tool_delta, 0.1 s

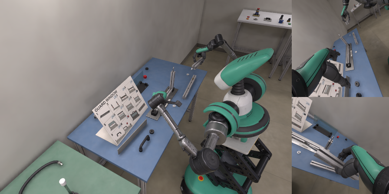R 397 717 1240, -4 100 -6, -82 0 57, 25, tips 15 26 124, 24 66 125, 6 66 126, -10 42 56, -22 42 51. L 88 719 760, 6 97 25, -19 26 -95, 96, tips 15 12 123, 21 -106 124, 4 -106 125, -13 -107 122, -28 -104 102. Base. Camera 1791, -1 65 76, 100 1 0

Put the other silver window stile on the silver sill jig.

R553520504500524499485t502518495i499492498m499492497r500500500l500500500 L500500500 B500500500
